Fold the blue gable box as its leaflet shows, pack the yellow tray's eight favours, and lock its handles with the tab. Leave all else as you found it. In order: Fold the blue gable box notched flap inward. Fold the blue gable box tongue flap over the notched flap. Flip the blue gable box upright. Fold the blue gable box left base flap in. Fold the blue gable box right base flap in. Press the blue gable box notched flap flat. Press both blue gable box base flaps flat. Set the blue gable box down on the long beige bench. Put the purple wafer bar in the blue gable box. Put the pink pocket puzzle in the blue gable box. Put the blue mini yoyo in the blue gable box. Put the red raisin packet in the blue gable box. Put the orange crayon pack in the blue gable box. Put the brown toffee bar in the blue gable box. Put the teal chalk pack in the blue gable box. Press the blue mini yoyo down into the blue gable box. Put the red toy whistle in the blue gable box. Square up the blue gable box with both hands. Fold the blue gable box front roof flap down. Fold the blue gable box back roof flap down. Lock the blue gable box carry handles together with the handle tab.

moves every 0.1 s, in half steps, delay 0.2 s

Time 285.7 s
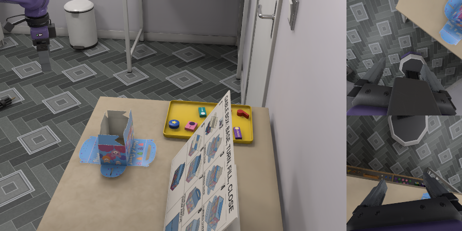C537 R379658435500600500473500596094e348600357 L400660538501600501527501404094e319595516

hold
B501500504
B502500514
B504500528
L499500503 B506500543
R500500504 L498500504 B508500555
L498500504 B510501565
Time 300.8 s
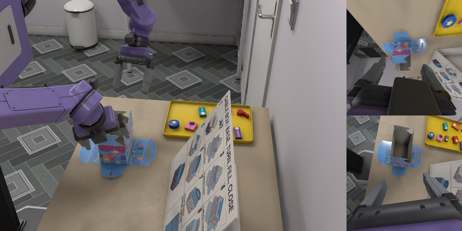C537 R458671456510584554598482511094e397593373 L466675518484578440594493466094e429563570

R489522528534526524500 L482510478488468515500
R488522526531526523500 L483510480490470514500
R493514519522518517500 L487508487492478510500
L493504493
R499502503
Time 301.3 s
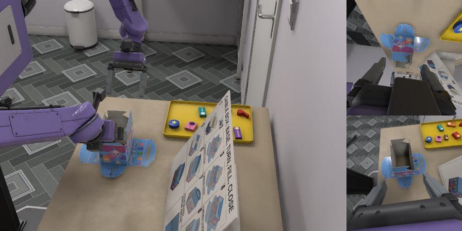C537 R456675461508573568600497491094e397600371 L462677514490572432599500485094e430566576

hold
hold
hold
R499504513500498500469 L495504489500500500469
R500510526500498500460 L492510476500498500460
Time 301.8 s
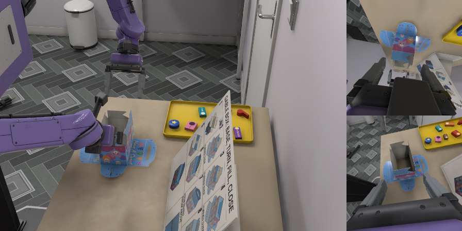C537 R456676461508571570599499489094e397601371 L462677513491571430599501488089e430566577

R502514537500496500460 L489514467500496500460
R503516538500496500460e536504520 L488516465500494500460e512510493
R503516538500494500460 L487516464500494500467
R500514538500496500484 L486514466
R500510526 L490510473
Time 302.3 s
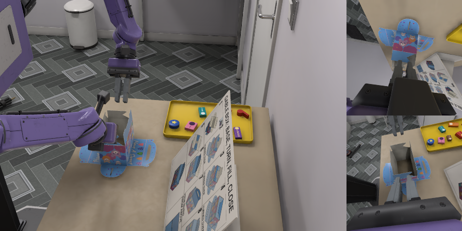C537 R456679467506571570600500491000e403601374 L460680507493571430600501491000e432568575

R501504516
hold
hold
hold
R499506506 L498506494
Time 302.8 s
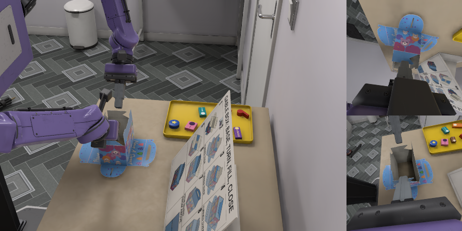C537 R456680471506571571600500492000e406601376 L459681504493571430600501492000e434569575

R500512514 L499512487
R501514521 L497514481
R503512524 L498512478
R502510522 L498510478
R502510522 L498508478
R501510521 L498510478
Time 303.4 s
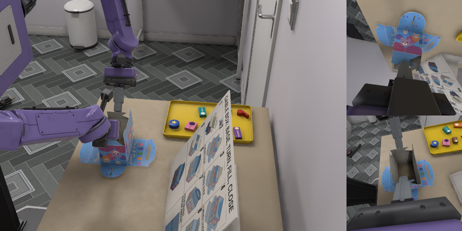C537 R457682475506571571600500492000e409601379 L458683501493571430600501492000e436572574

R500512519 L498512482
R500514514 L498514485
R500514512 L499514487
R499514510 L501514490
R501514509 L500514493
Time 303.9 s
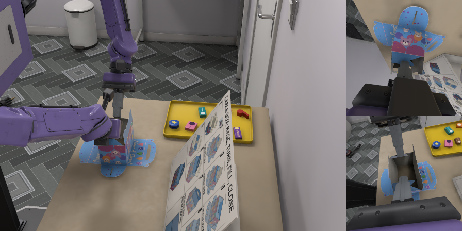C537 R457685478506571571600500492000e412602382 L458686497494571430600501492000e438575573

R502516506 L500516496
R499518503 L500516496
R498516501 L499516498
R500514500e501516497 L500514500
R500512500 L501510502
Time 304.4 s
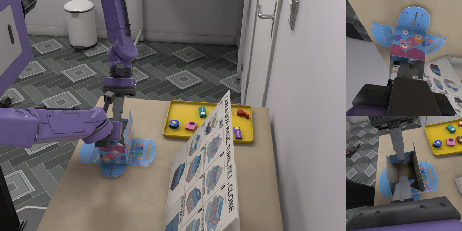C537 R457688479506571571600500492000e414604383 L458689496493571430600501492000e440578573

R501510497 L501510502
hold
hold
R500500500
hold
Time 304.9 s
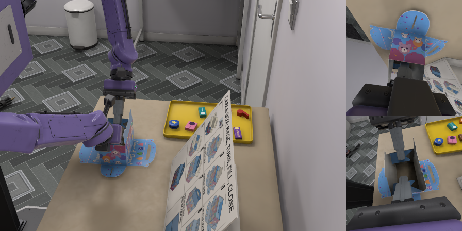C537 R457690479506571571600500492000e414606382 L458691496493571430600501492000e441580573

hold
R499484491 L499484510
R499468484 L500468519
R498454475 L502454525
R496450474 L500450526
R497450473 L499450529
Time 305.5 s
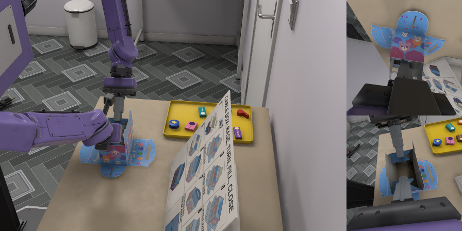C537 R457686477506571571600499492000e412603381 L458687498494571430600501492000e439576574

R498452475 L501452528
R498466482 L501466521500500500500
hold
hold
hold
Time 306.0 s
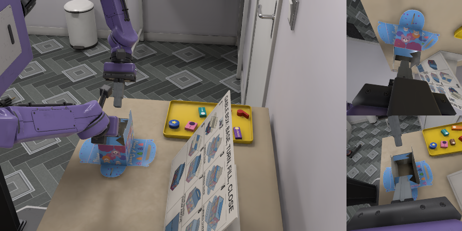C537 R456677472506571571600499492000e406600377 L458679503494571430600500492000e432568575

hold
hold
hold
hold
hold
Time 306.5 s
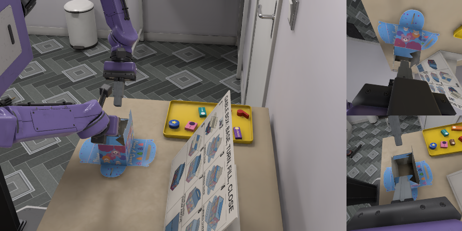C537 R457677472506571571600500492000e406599377 L458679503494571430600501492000e432568575

hold
hold
hold
hold
R501494509494498502524 L500506504496500500531
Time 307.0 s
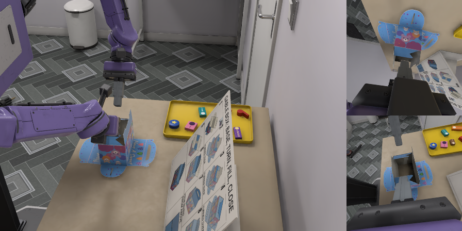C537 R457677472506571571600500492000e406600377 L458679503494571430600501492000e432568575

R502490518486498504540 L504512510491500501540
R504486526480498506540e534450543 L505516516487500501540
R504486528476500508533 L506518520486500500540
R504486528475500506500 L506518520486498500540e512536535
R503484524477500505524 L503520517484500501521
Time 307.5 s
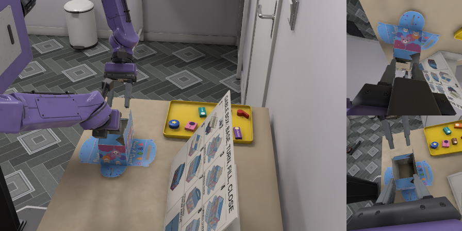C537 R457676476503577564600502493070e411593383 L459681505493567426600501492073e434572580

R503482524477500505500 L501528509482500502500
R502484525478500507500 L501536502478500502500
R502490529474500507500 L501544494475500502500
R504496533472498508500 L501546494473500503500
R504498536469498508500 L500546493473500503500
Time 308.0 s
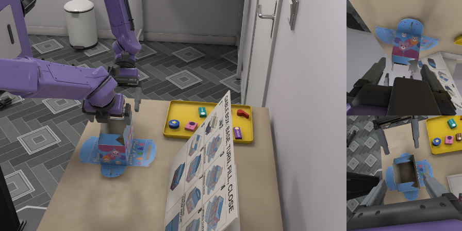C537 R458672482499587549600505492094e416582395 L459688506493555417600500491094e438584587

R504500536469498508500 L498546494475498502500
R504500536469498508500 L498540489479498501500
R504500533472496508500e517474595 L497532488484498501500
R503500524480498506500 L499526487487500501500
R501500513 L500526486488500500500
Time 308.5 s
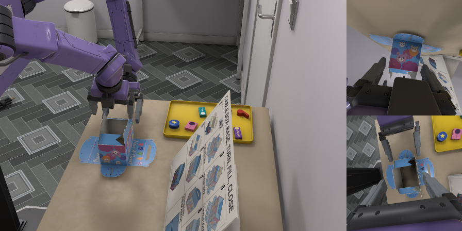C537 R459673489493595530599510493094e422574414 L459696504492541409600500492094e442600591

L499524484488500500500
L498524482491500501500
L499520479
L498516478
L500512477
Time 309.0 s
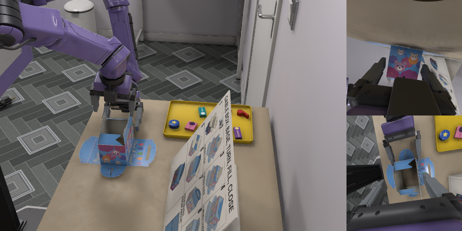C537 R459673490492596527599510492094e422573420 L459700501492536407600501491094e443608590

L498510478
L498506485
hold
hold
L499500498
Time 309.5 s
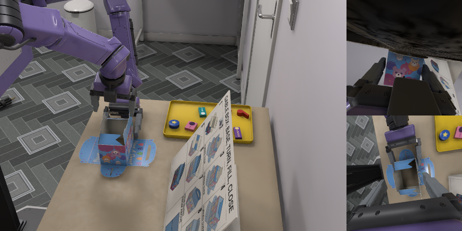C537 R459673490492596527599510493094e422573420 L459702497492535407600501492094e445611588

hold
hold
L500500500
hold
hold
R501500497
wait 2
R500500500
hold
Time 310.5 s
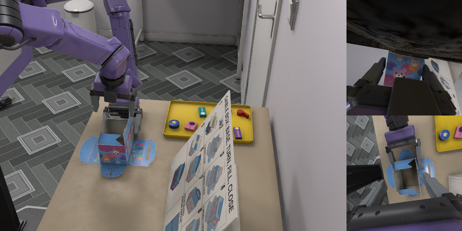C537 R459673490492596527599510493094e422573419 L459702497492535407600501492094e445611588

hold
L500500500499500498497
L500500500499500498496
hold
L500500500500500500497
hold
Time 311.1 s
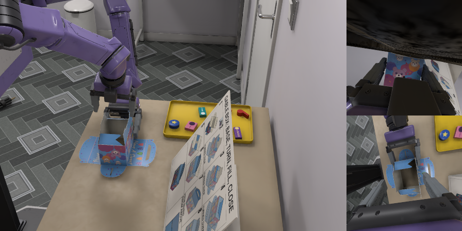C537 R459673490492596527599510493094e422573419 L459702497492535407600500492090e445611588

L500500500500500500497
hold
L500500500500500500497
hold
hold
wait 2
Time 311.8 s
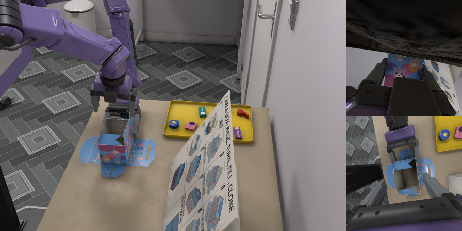C537 R459673490492596527599510493094e422573419 L459702497492535407600500492083e445611588

L500500500500500500505
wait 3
L500500496
L498498489
L498498485
L498498482
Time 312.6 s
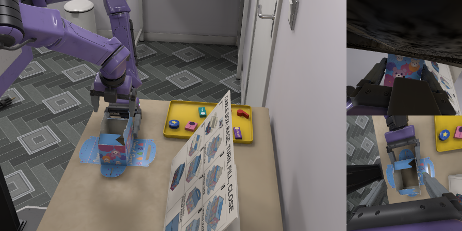C537 R459673490492596527599510493094e422573419 L459702496492535407600500492088e445611588

L499500484
hold
L500500496
hold
L500500500500500500497
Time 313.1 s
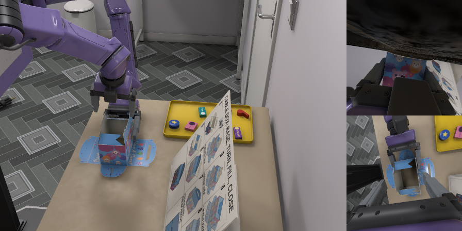C537 R459673490492596527599510493094e422573419 L459702494492535407600500492088e445612587

L500500500500500500496
L500500500500500500497
hold
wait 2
R500516500501500502500e505502511
R497532499500500504494
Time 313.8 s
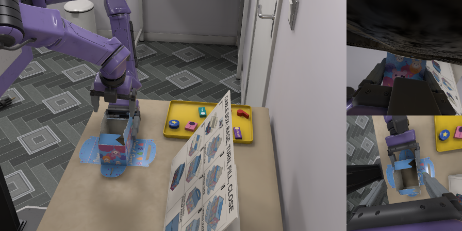C537 R459673490492596527599510493094e422573419 L459702494492535407600500492083e445612587

R497546499
R496548500502500506493
R496538500502500506500
R493526500500500507494
R493514500
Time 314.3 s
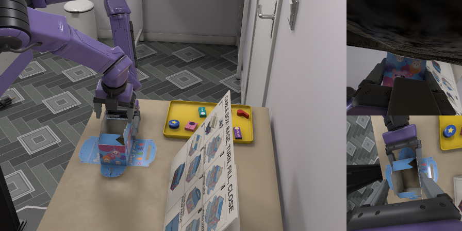C537 R458681490488596527599514493076e425576422 L459702494492535407600500492083e445612587

R491508501499500506494
R491506501500500504500
R493508500502500503496
R493510500502500503500
R494512499500500504496
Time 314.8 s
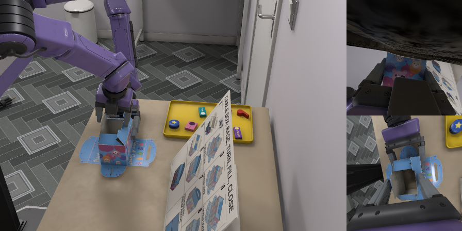C537 R457683490486595527598517493066e426578422 L459702494492535407600500492083e445612587

R494512499
R496514500
R496512500499500503500
R498512501
R497510499
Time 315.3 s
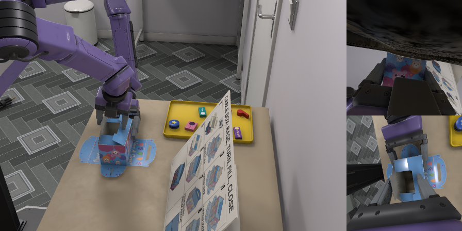C537 R456685490483595527598519493062e427580423 L459702494492535407600500492083e445612587

R497510499501500502503
R497508499501500502503
R497506499501500502495
hold
hold
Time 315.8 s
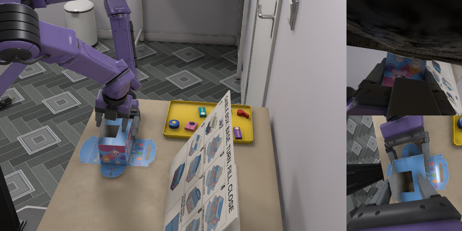C537 R455687490482594528598521493060e428581423 L459702494492535407600500491083e445612587

R500502500
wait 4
R503502501500500504495
R507502500500500507489
R509502499501500509500
R512500500500500507494
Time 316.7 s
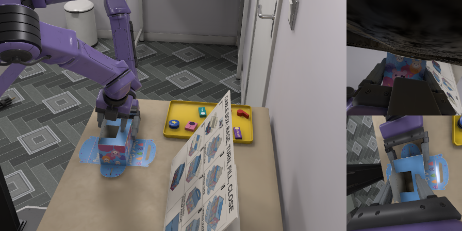C537 R456687490481594528597522493049e429582423 L458702494492535407600500492083e445612587

R512502500
R512502500501500502494
R512504500
R509504499500500496495 L497500499500500500500
R511504498499500491500 L497500499
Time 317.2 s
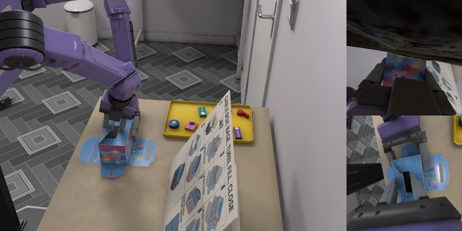C537 R457687490477593528596526493036e430585423 L459702494492535407600500492083e445612587

R509504499500500488495
R511506498499500484500
R509506499499500479496 L500500500
R509506499498500475500
R507506500498500471500
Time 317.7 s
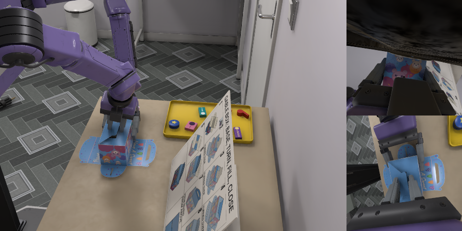C537 R459688490485595527598518493021e429582424 L458702494492535407600500492083e445612587

R504506500498500471500
R503504498498500471500
R502504499499500479500
hold
hold
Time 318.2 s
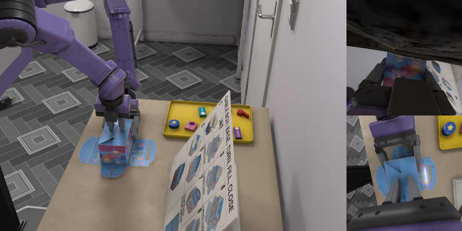C537 R460689490504596526600497493022e425574430 L459702494493535407600500492083e445612587

R502504499499500498500
hold
hold
hold
hold
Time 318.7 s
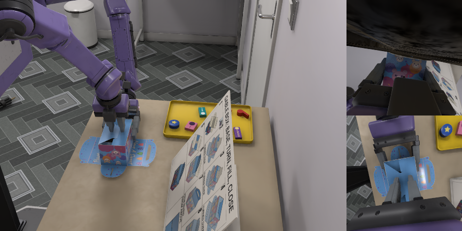C537 R460689490505596526600496493022e425573431 L459702494493535407600500492083e445612587

hold
hold
hold
hold
hold
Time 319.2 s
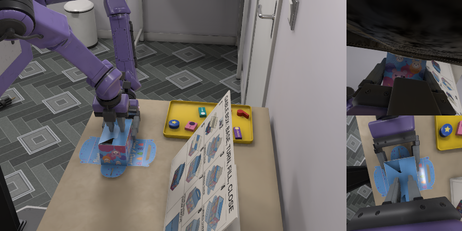C537 R460689490505596526600496493022e425573431 L459702494493535407600500492083e445612587

hold
hold
hold
hold
hold
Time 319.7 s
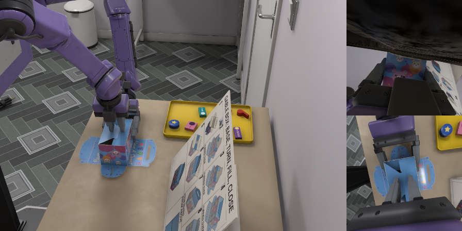C537 R460689490505596526600496493022e425573431 L459702494493535407600500492083e445612587

hold
hold
hold
hold
hold
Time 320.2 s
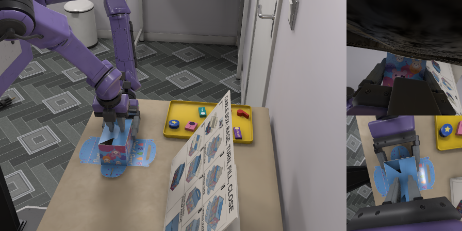C537 R460689490505596526600496493022e425573431 L459702494493535407600500492083e445612587

hold
hold
hold
hold
hold
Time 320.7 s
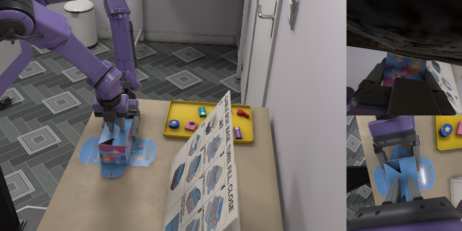C537 R460689490505596526600496493022e425573431 L459702494493535407600500492083e445612587

hold
hold
hold
hold
hold
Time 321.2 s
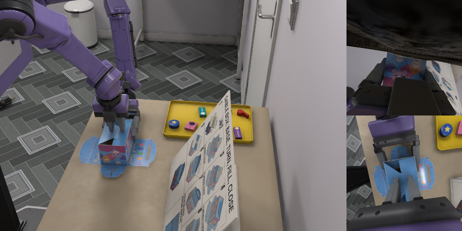C537 R460689490505596526600496493022e425573431 L459702494493535407600500492083e445612587

hold
hold
hold
R500498500
R500496500
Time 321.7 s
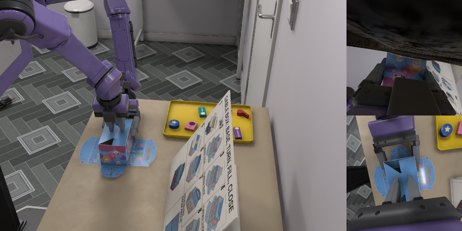C537 R460689490505596526600496493022e425573431 L459702494493535407600500492083e445612587

R500492500
R500490500
hold
hold
hold
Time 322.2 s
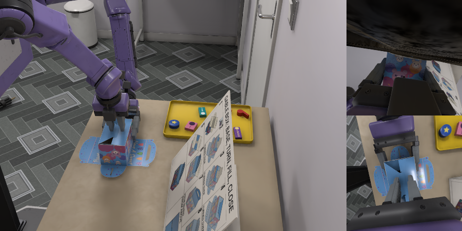C537 R460688490506596526600496493022e424572431 L458702494492535407600500492083e445612587

hold
hold
hold
hold
hold
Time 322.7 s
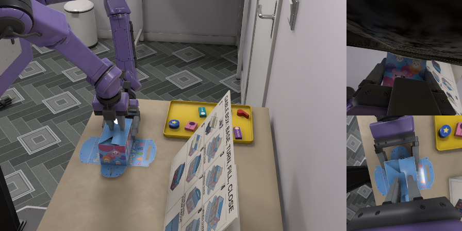C537 R460688490506596526600496493022e424572431 L458702494492535407600500492083e445612587

hold
hold
hold
R500496500
R500492500
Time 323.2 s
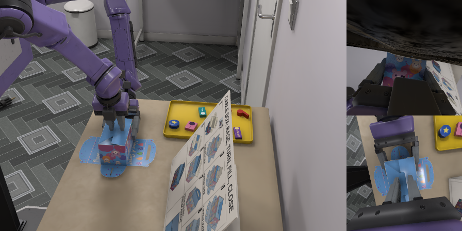C537 R460688490506596526600496493022e424572431 L458702494492535407600500492083e445612587

R499490498
R499490498
hold
hold
hold
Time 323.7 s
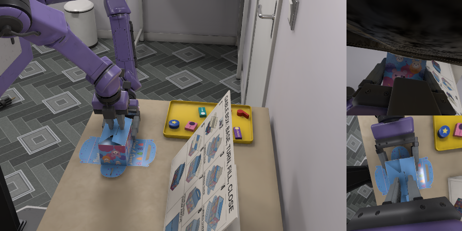C537 R460686489506596526600496493022e423571430 L458702494492535407600500492083e445612587

hold
hold
R501502502501500513500e516528476
R501506502502500525500
R500510500502500529500
R501514497501500521500
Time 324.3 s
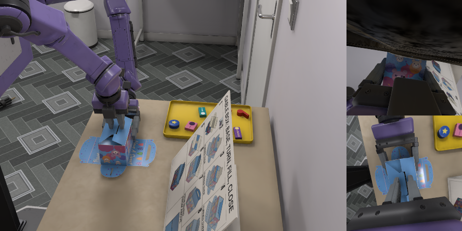C537 R460686490503596526600499493022e425574427 L458702494492535407600500492083e445612587

R499514498500500504500
R500512500499500491500
R500508500498500478500
R500506500498500471500
R500504500497500469500
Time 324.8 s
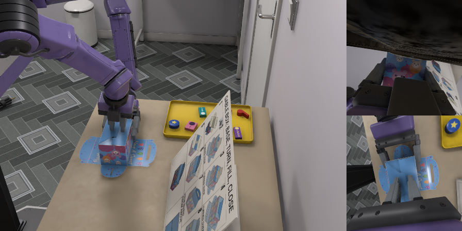C537 R460689490495596526600507493022e427577427 L459702494492535407600500492083e445612587

R500504500498500471500
R500506500498500475500
R502508499499500479500
R502508499499500487500
R502506499
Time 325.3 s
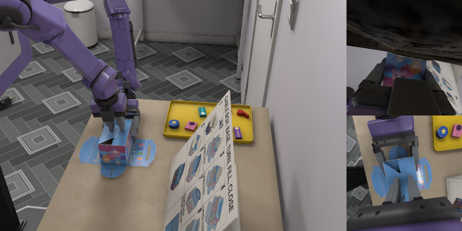C537 R460689490515596525599487493022e421568438 L458702494492535407600500492083e445612587

hold
hold
hold
hold
hold
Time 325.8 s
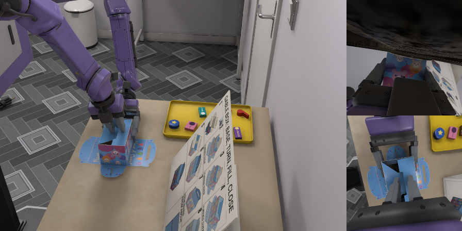C537 R460690489519595525598482493022e420568442 L458702494492535407600500492083e445612587

hold
R498500501
hold
hold
hold
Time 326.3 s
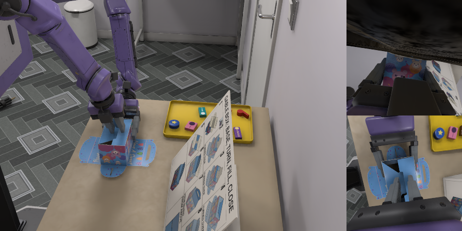C537 R460690490519595525598482493022e420567442 L458702494492535407600500492083e445612587

hold
hold
R501500502499500503500
R501498502501500513500
R501496502502500525500
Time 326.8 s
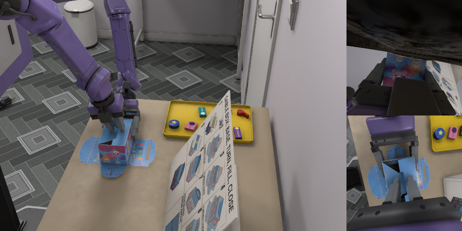C537 R460690490519595525598483493022e420568442 L458702494492535407600500492083e445612587

R499492498502500529500
R499486498502500525500
R497480499501500516500
R498476501
R498480501
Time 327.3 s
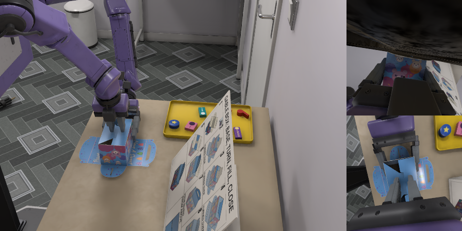C537 R460688490504597526600497493022e424573430 L459702494492535407600500492083e445612587

hold
hold
hold
hold
hold
